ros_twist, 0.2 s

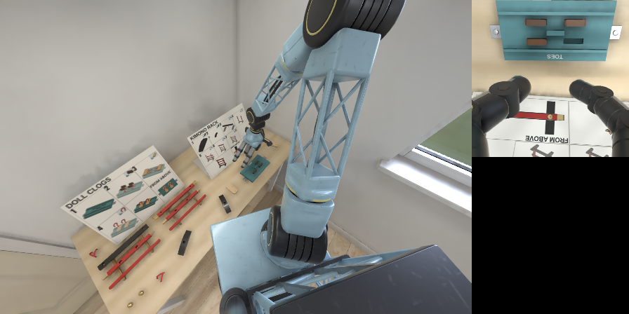R 553 -75 144, 2 -1 -100, -51 86 -2, 41, tips 0 -33 176, 30 121 161, 0 31 178, -30 124 157. Base. Camera 10 183 906, 56 -16 -81, -27 -96 0

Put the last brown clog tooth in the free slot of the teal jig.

twist: {linear: {x: 0.228, y: -0.005, z: 0.179}, angular: {x: 0.07, y: 0.04, z: -0.13}}
gripper: {position: 0.041}
thumb: {thumb_x: 0.000, thumb_y: 0.000, thumb_z: 0.000}
index: {index_x: 0.000, index_y: 0.009, index_z: -0.006}
middle: {middle_x: 0.000, middle_y: 0.000, middle_z: 0.000}
ring: {ring_x: 0.000, ring_y: 0.000, ring_z: 0.000}
cmd_vel: {linear: {x: 0.000, y: 0.000}, angular: {z: 0.00}}
